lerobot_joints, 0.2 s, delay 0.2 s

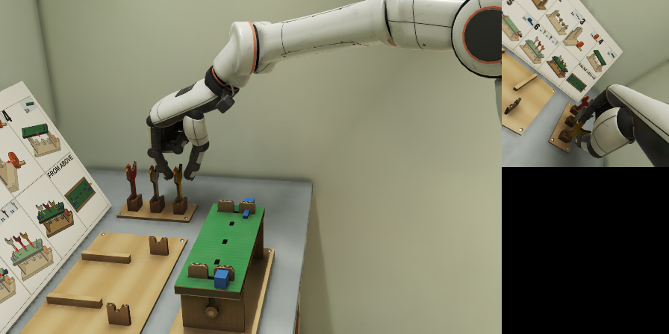R joints 26 20 85 12 42 -57, 725 -250 98, 9 -13 -99, 99 7 8, 6, tips 21 46 177, 31 85 178, 1 62 106, -14 58 94, -30 55 85. Torso joints 316. Base. Camera 301 630 534, 27 -87 -41, -96 -29 -1
{"j1.pos": 25.7, "j2.pos": 20.5, "j3.pos": 85.5, "j4.pos": 12.4, "j5.pos": 41.6, "j6.pos": -57.1, "grip.pos": 4, "thumb_x.pos": 21.0, "thumb_y.pos": 46.5, "thumb_z.pos": 176.9, "index_x.pos": 31.4, "index_y.pos": 85.4, "index_z.pos": 178.3, "middle_x.pos": 1.2, "middle_y.pos": 62.3, "middle_z.pos": 106.2, "ring_x.pos": -14.3, "ring_y.pos": 57.6, "ring_z.pos": 94.0, "little_x.pos": -30.4, "little_y.pos": 55.1, "little_z.pos": 84.5, "t1.pos": 316.5, "forward.pos": 0.0, "left.pos": 0.0, "turn_left.pos": 0.0}

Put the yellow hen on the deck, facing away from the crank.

{"j1.pos": 25.6, "j2.pos": 20.7, "j3.pos": 86.0, "j4.pos": 12.9, "j5.pos": 40.8, "j6.pos": -57.2, "grip.pos": 5, "thumb_x.pos": 21.0, "thumb_y.pos": 46.4, "thumb_z.pos": 177.0, "index_x.pos": 31.2, "index_y.pos": 86.3, "index_z.pos": 178.5, "middle_x.pos": 0.3, "middle_y.pos": 62.3, "middle_z.pos": 105.9, "ring_x.pos": -15.3, "ring_y.pos": 56.6, "ring_z.pos": 94.0, "little_x.pos": -30.0, "little_y.pos": 55.5, "little_z.pos": 83.7, "t1.pos": 316.5, "forward.pos": -0.1, "left.pos": 0.0, "turn_left.pos": 0.0}
